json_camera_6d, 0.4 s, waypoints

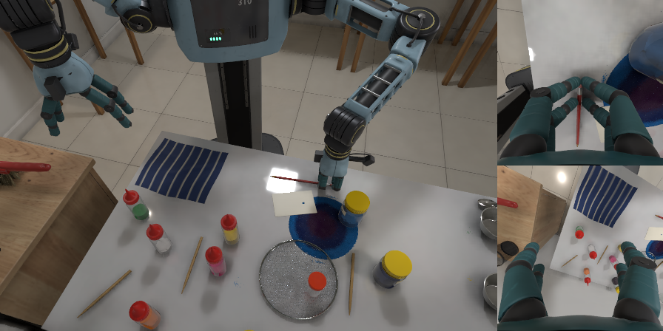R -297 -88 589, 4 59 81, 99 -12 4, 112, tips 19 -66 131, 19 66 131, -19 66 131, -19 -66 131. L 216 46 849, 4 59 80, -17 80 -58, 0, tips 19 8 131, 19 -7 130, -19 -11 131, -19 11 131. Base. Camera 735, -4 -59 -80
{"right": {"position": [-0.297, -0.088, 0.589], "rotation": [-0.125, -0.797, 0.591, 0.991, -0.123, 0.044], "gripper": 0.112, "thumb": [0.019, -0.066, 0.131], "index": [0.019, 0.066, 0.131], "middle": [-0.019, 0.066, 0.131], "ring": [-0.019, -0.066, 0.131]}, "left": {"position": [0.216, 0.046, 0.849], "rotation": [0.984, 0.116, -0.135, -0.173, 0.797, -0.578], "gripper": 0.000, "thumb": [0.019, 0.008, 0.131], "index": [0.019, -0.007, 0.130], "middle": [-0.019, -0.011, 0.131], "ring": [-0.019, 0.011, 0.131]}, "base": [0.000, 0.000, 0.000]}

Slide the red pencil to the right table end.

{"right": {"position": [-0.297, -0.088, 0.588], "rotation": [-0.125, -0.797, 0.591, 0.991, -0.124, 0.043], "gripper": 0.112, "thumb": [0.019, -0.066, 0.131], "index": [0.019, 0.066, 0.131], "middle": [-0.019, 0.066, 0.131], "ring": [-0.019, -0.066, 0.131]}, "left": {"position": [0.172, 0.045, 0.851], "rotation": [0.986, 0.105, -0.128, -0.161, 0.798, -0.581], "gripper": 0.000, "thumb": [0.019, 0.008, 0.131], "index": [0.019, -0.006, 0.130], "middle": [-0.019, -0.011, 0.131], "ring": [-0.019, 0.011, 0.131]}, "base": [0.000, 0.000, 0.000]}
